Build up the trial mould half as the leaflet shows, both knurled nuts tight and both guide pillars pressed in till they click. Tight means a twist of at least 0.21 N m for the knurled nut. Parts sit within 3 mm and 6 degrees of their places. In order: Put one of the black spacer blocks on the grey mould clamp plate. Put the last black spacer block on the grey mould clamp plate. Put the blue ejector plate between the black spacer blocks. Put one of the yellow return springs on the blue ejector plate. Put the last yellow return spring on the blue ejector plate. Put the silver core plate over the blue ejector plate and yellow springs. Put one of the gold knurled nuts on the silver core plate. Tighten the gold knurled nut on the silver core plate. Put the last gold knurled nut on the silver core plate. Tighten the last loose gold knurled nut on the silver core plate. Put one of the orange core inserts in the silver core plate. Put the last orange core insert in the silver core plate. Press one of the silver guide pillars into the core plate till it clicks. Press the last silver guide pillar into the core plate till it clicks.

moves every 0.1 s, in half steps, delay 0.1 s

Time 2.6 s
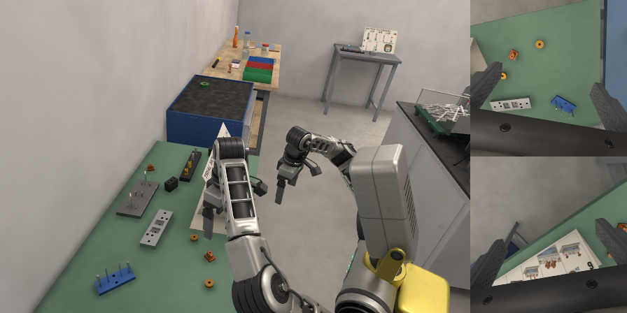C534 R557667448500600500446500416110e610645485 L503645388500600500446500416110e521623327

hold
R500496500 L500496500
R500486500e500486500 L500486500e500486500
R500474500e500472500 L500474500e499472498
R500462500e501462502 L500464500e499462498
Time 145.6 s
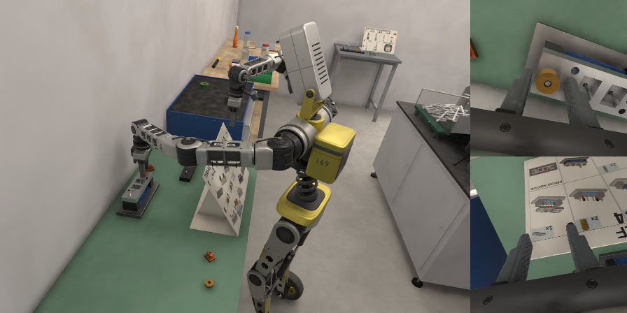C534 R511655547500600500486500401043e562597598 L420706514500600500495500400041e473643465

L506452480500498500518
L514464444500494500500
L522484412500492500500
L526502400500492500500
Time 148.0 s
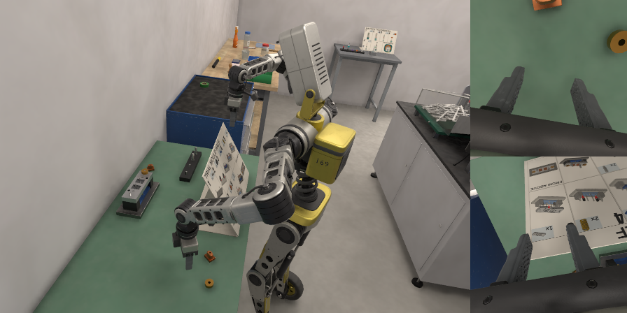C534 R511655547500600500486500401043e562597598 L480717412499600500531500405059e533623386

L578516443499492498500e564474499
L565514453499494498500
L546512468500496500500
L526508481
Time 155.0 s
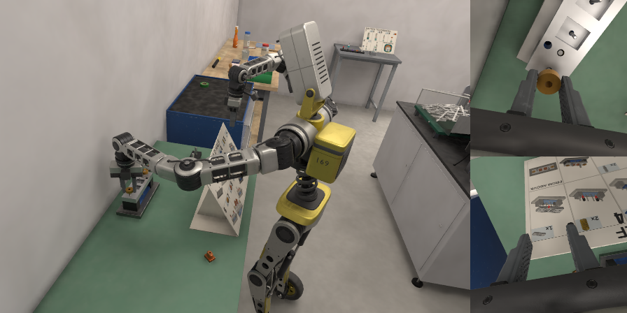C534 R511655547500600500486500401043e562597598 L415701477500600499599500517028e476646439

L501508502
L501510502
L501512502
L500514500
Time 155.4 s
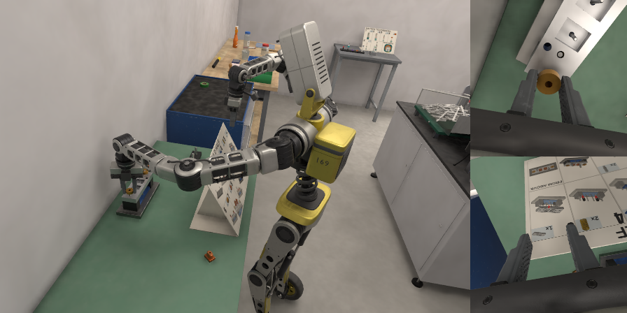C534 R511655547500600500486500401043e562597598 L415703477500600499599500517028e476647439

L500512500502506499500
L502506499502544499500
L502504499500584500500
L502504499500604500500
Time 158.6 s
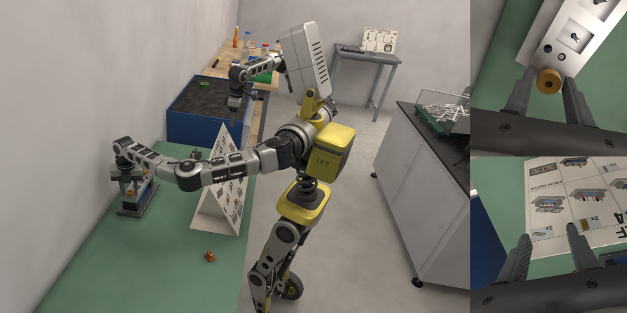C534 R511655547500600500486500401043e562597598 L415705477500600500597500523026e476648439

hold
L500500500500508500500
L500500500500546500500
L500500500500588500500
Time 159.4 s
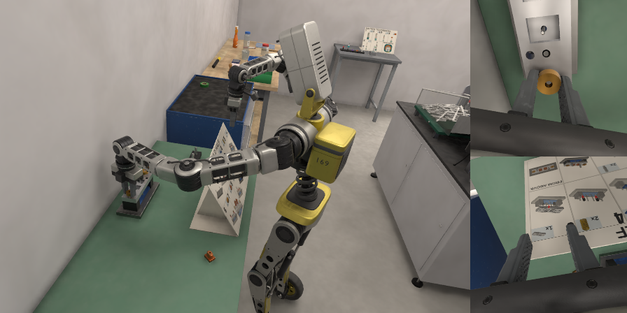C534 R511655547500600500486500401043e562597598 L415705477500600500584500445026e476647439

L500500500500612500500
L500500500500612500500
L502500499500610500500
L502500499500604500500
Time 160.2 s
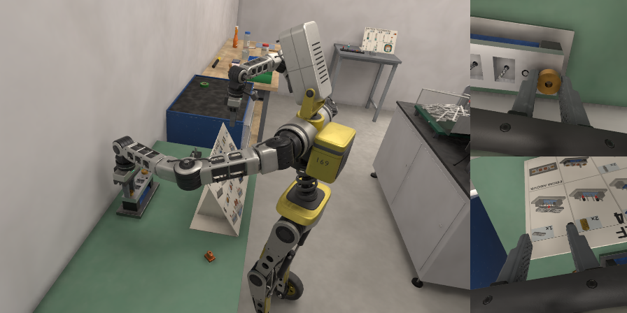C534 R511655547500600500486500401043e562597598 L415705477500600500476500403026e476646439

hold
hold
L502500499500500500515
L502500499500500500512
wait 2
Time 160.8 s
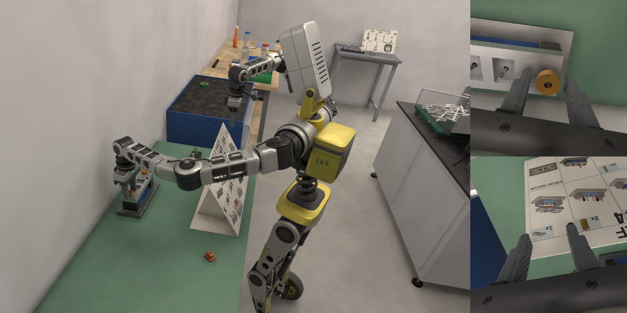C534 R511655547500600500486500401043e562597598 L415705477500600500476500403038e476646439

L500500500500492500500
L500500500500452500500
L500500500500412500500
L500500500500394500500
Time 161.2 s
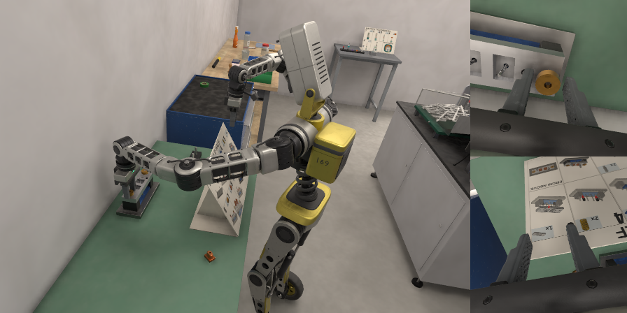C534 R511655547500600500486500401043e562597598 L415705477500600500490500400038e476646438

L499500498500388500500
L499500498500388500500
L500500500502388499500
L500502500502388499500
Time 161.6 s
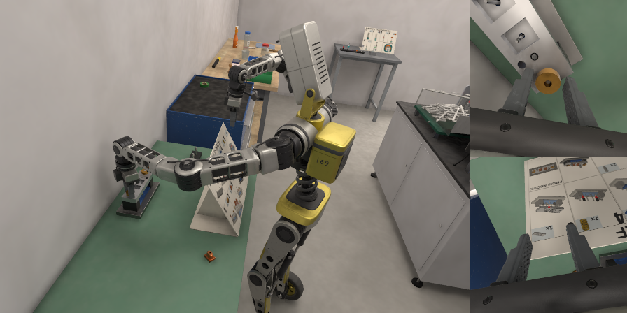C534 R511655547500600500486500401043e562597598 L415705476500600500566500425038e476647439

L500502500500390500500
L500500500500390500500
L501498502500396500462
L500500500500434500500
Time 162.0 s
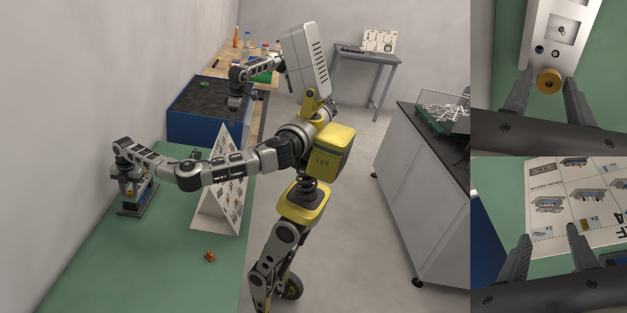C534 R511655547500600500486500401043e562597598 L415705476500600500600500498038e477648439

L498500501
L498500501500496500500
L498500501500508500500
L498500501500548500500
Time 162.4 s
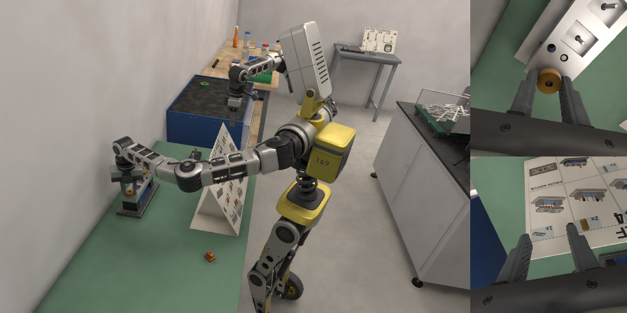C534 R511655547500600500486500401043e562597598 L415705476500600500596500527028e477648439

L498500501500588500500
L498502501500608500500
L498502501500612500500
L500502500500612500500
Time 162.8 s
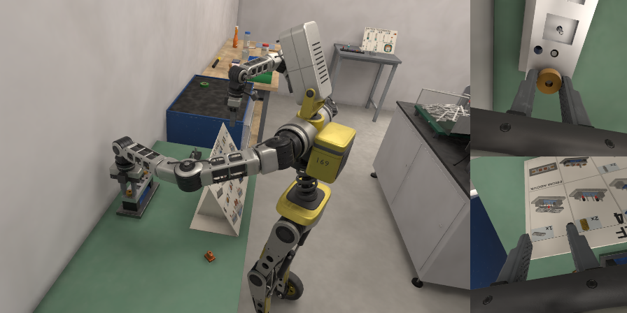C534 R511655547500600500486500401043e562597598 L415705476500600500596500474028e476647439

L500502500500612500500
L501502502500612500500
L503502501500612500500
L502500499500612500500
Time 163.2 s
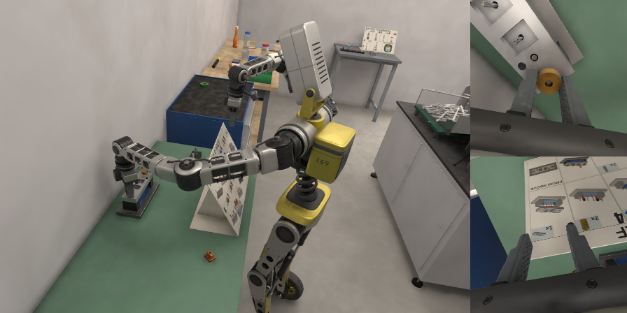C534 R511655547500600500486500401043e562597598 L415705477500600500545500411028e476647439

L502500499500604500500
L502500499500564500500
L502500499500524500500
hold
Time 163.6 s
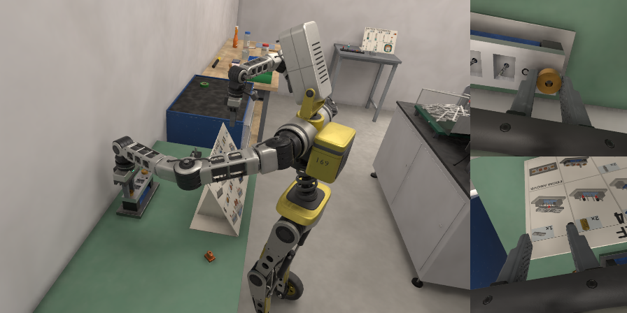C534 R511655547500600500486500401043e562597598 L415705477500600500478500403028e476646439

hold
L502500499500498500514
L502500499500498500510
hold
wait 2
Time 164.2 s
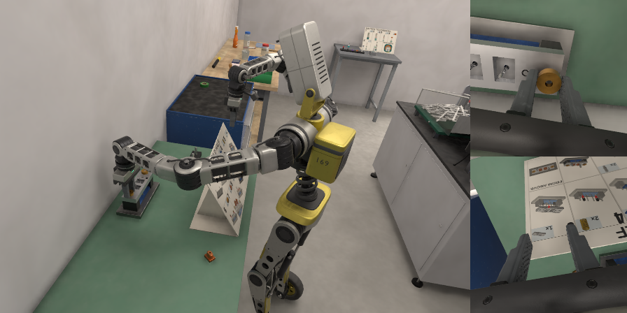C534 R511655547500600500486500401043e562597598 L415705477500600500476500403030e476646439

L501500497
L499500498500492500500
L500500500500454500500
L501500502500412500500
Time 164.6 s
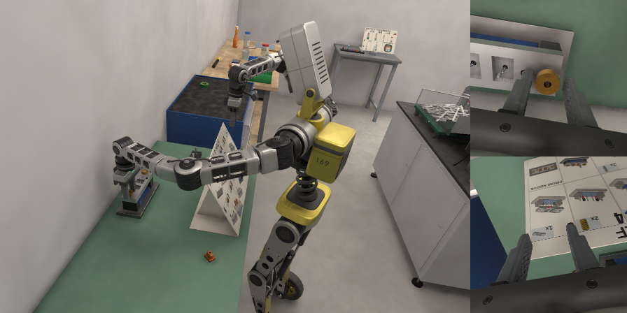C534 R511655547500600500486500401043e562597598 L415705477500600500478500402038e476646439

L502500499500392500500
L502500499500388500500
L500500500500388500500
L500500500500388500500
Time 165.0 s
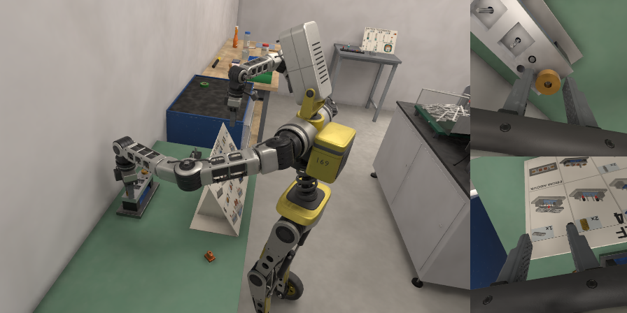C534 R511655547500600500486500401043e562597598 L415705477500600500549500413038e476647439

L500500500500388500500
L500500500500390500500
L500500500500390500500
L500502500500396500462
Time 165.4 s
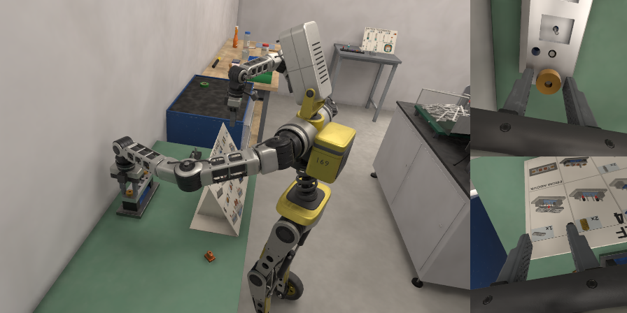C534 R511655547500600500486500401043e562597598 L415705477500600500599500488038e476647439

L498502501500434500500
hold
hold
L497500499501508502500
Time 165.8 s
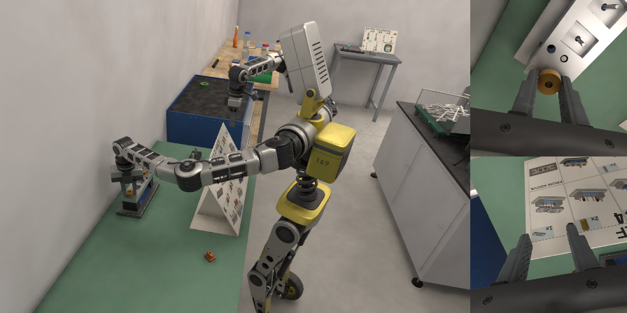C534 R511655547500600500486500401043e562597598 L415705477501600500596500527026e476648439

L500500500501546502500
L500500500500588500500
L500500500500608500500
L500500500500612500500
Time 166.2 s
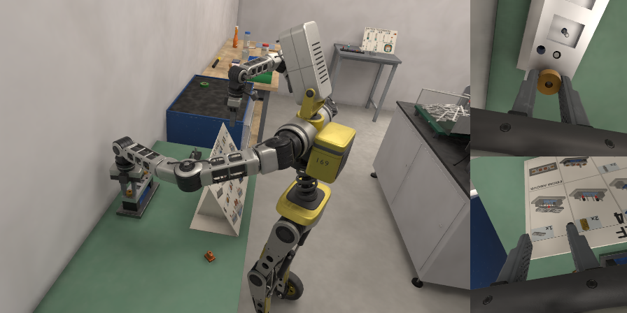C534 R511655547500600500486500401043e562597598 L415705477500600500599500484026e476648439

L500498500500612500500
L500498500500612500500
L500498500500612500500
L502498499500612500500
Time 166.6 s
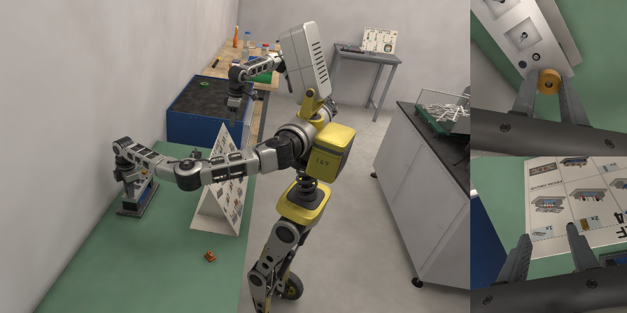C534 R511655547500600500486500401043e562597598 L415705477500600500554500416026e476647439

L502498499500612500500
L502500499500604500500
L502500499500564500500
L502500499500522500500
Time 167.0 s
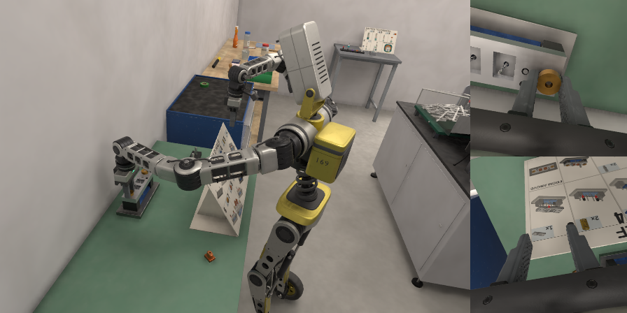C534 R511655547500600500486500401043e562597598 L415705477500600500480500402026e476646439

hold
hold
L503500498500500500514
L503500498500500500512
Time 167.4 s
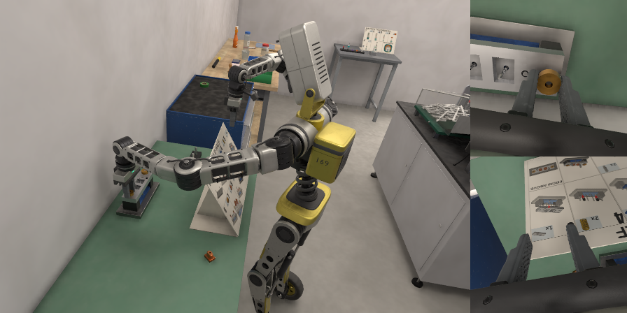C534 R511655547500600500486500401043e562597598 L415705477500600500476500403028e476646439

hold
hold
L498500501500474500500
L500500500500430500500
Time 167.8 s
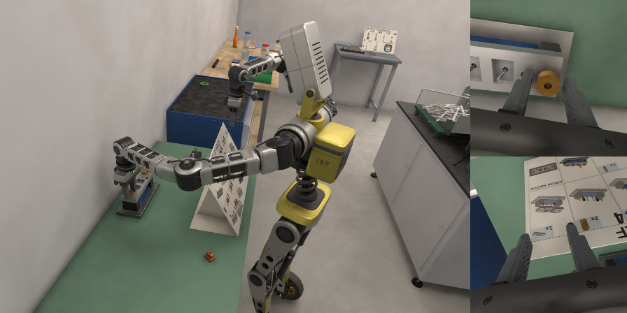C534 R511655547500600500486500401043e562597598 L415705477500600500478500402038e476646439

L500500500500400500500
L499500498500390500500
L500500500500388500500
L500500500500388500500
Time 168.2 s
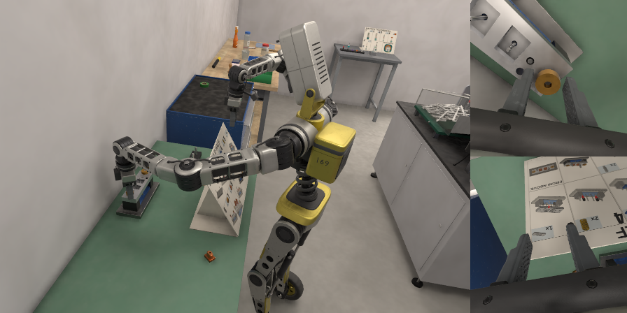C534 R511655547500600500486500401043e562597598 L415705477500600500549500413038e476647439

L500500500500390500500
L500500500500390500500
L500498500501388502500
L500498500501388502500
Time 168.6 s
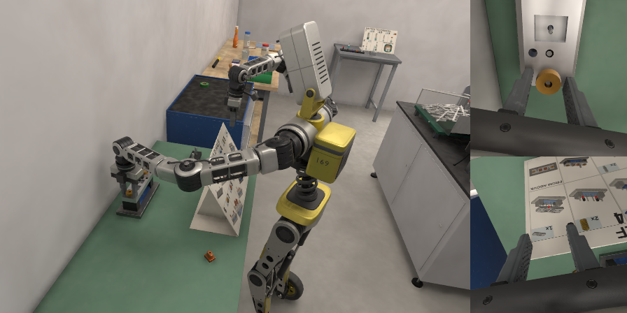C534 R511655547500600500486500401043e562597598 L415705477500600500597500477038e476647439

L500500500500414500462
L500502500500458500500
hold
hold
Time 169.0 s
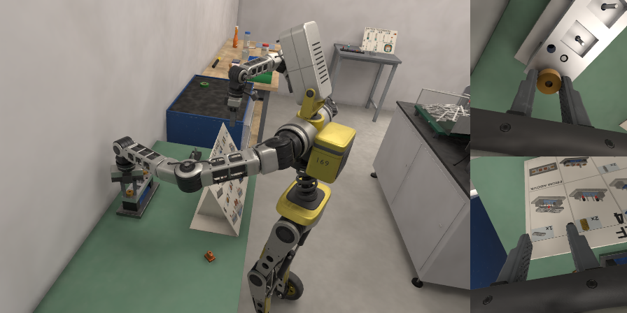C534 R511655547500600500486500401043e562597598 L415705477500600500596500527028e477648439

L500500500500526500500
L500500500500570500500
L500500500500600500500
L500500500500610500500
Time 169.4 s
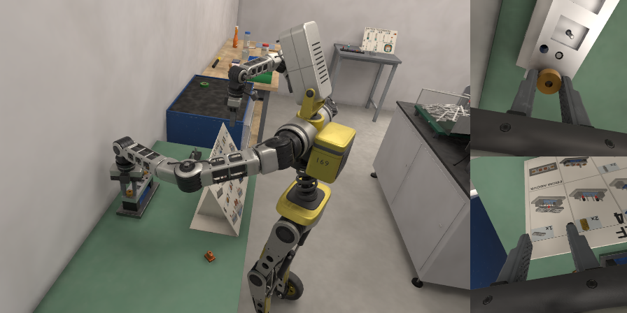C534 R511655547500600500486500401043e562597598 L415705477500600500600500494028e477648439

L500500500500612500500
L500500500500612500500
L502500499500610500500
L502500499500610500500
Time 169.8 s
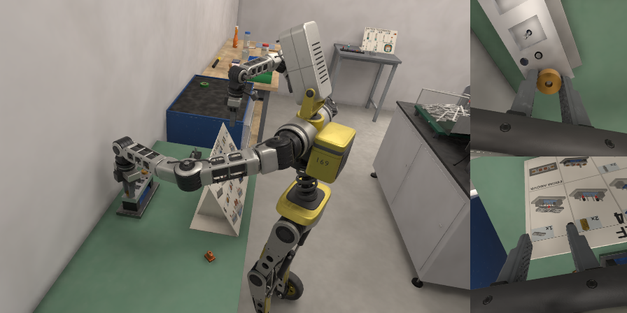C534 R511655547500600500486500401043e562597598 L415705477500600500563500422028e476647439

L502500499500612500500
L502500499500612500500
L502500499500586500500
L502500499500542500500
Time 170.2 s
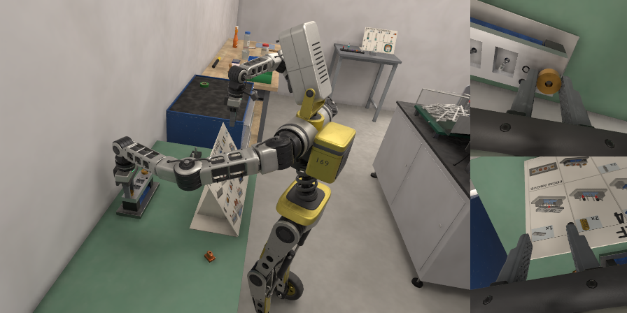C534 R511655547500600500486500401043e562597598 L415705477500600500487500401028e476646439

hold
hold
L502500499500500500515
L502500499500500500510
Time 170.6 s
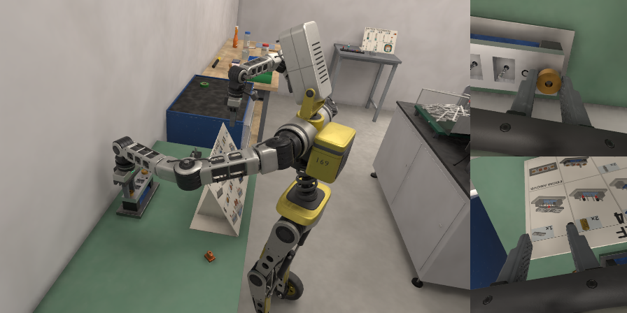C534 R511655547500600500486500401043e562597598 L415705477500600500476500403028e476646439

hold
hold
L499500498500492500500
L499500498500454500500
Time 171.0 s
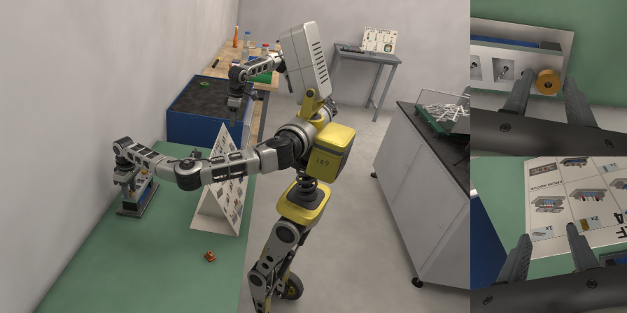C534 R511655547500600500486500401043e562597598 L415705477500600500477500403038e476646439

L499500498500412500500
L500500500500392500500
L501500502500388500500
L501500502500388500500
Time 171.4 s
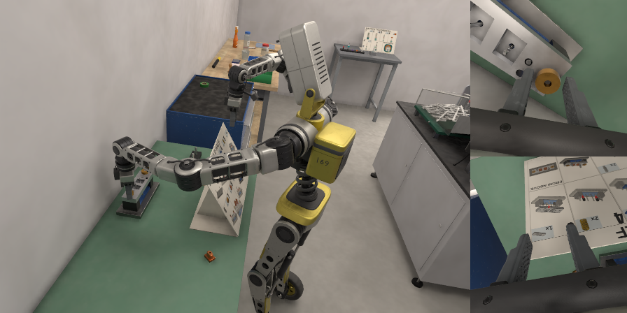C534 R511655547500600500486500401043e562597598 L415705477500600500540500408038e476647439

L502500499500390500500
L502500499500390500500
L500500500500388500500
L500500500500388500500
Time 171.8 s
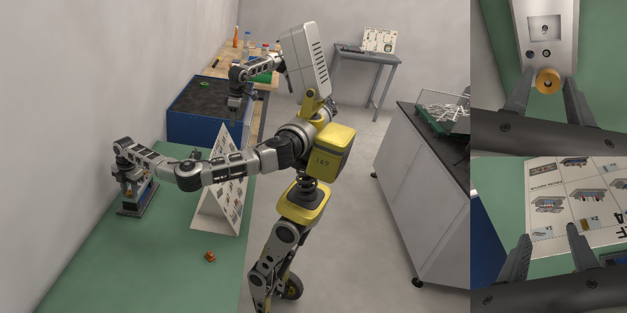C534 R511655547500600500486500401043e562597598 L415705477500600500595500467038e477647439

L500500500500396500462
L500500500500434500500
hold
hold
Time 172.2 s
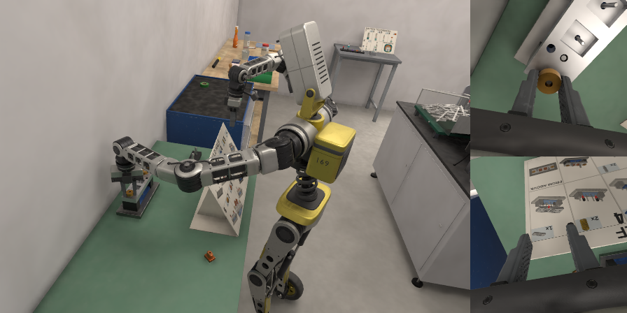C534 R511655547500600500486500401043e562597598 L415705476500600500596500527026e477648439

L498500501500508500500
L498500501500546500500
L498500501500588500500
L498500501500608500500
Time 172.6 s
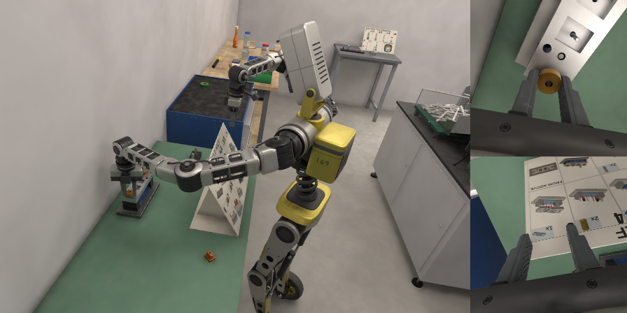C534 R511655547500600500486500401043e562597598 L415705476500600500600500504026e477648439

L501500502502612499500
L501500502502612499500
L501500502500612500500
L503500501500612500500
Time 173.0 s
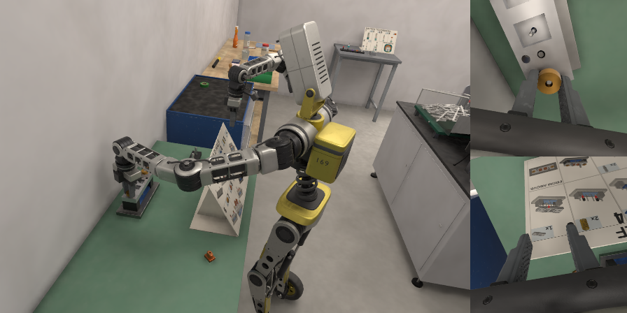C534 R511655547500600500486500401043e562597598 L415705477500600500570500429026e476647439

L503500501500612500500
L503500501500612500500
L503502501499604498500
L503502498499564498500
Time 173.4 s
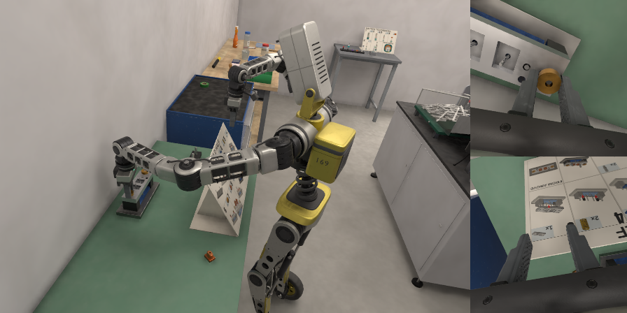C534 R511655547500600500486500401043e562597598 L415705477500600500495500400026e476646439

L503500498500524500500
hold
hold
L503500498499498498515
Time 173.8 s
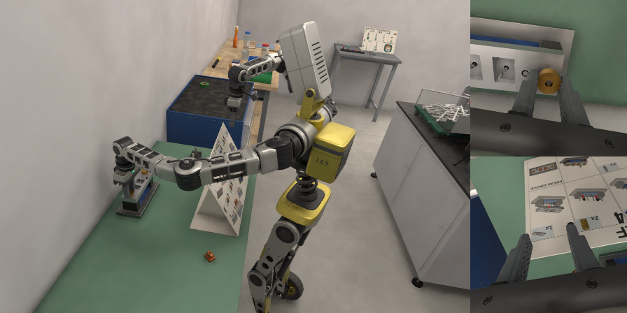C534 R511655547500600500486500401043e562597598 L415705477499600500475500403026e476646439

L503500498499498498512
hold
hold
L500502500500492500500
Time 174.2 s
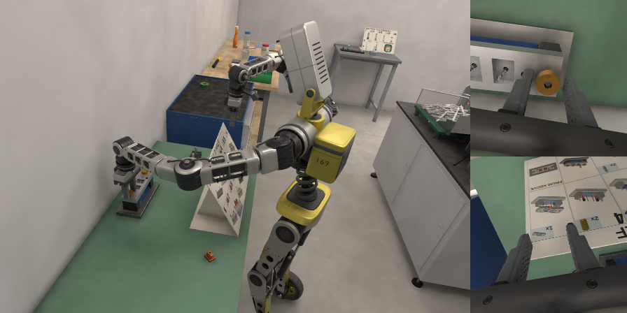C534 R511655547500600500486500401043e562597598 L415705477500600500476500403038e476646439

L500500500500454500500
L499500498500412500500
L500500500500392500500
L500500500500388500500
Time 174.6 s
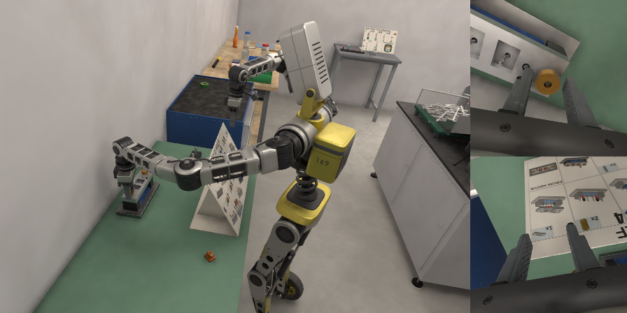C534 R511655547500600500486500401043e562597598 L415705477500600500520500402038e476647439

L500500500500388500500
L500500500500388500500
L500502500500390500500
L500500500500390500500
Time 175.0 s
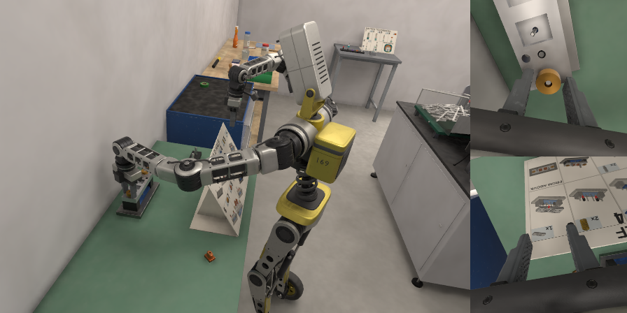C534 R511655547500600500486500401043e562597598 L415705477500600500586500449038e476647439

L500500500500388500500
L500500500500396500462
L500500500500436500500
L500500500500476500500
